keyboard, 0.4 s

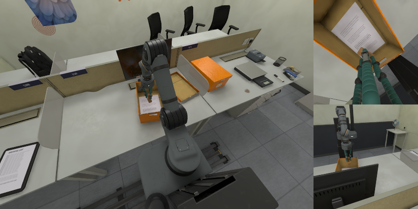R -65 714 601, 1 100 0, 98 -1 19, 29. Base. Camera 929, 0 81 58, 100 0 0

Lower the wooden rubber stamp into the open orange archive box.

> a1 f83 s1 x14
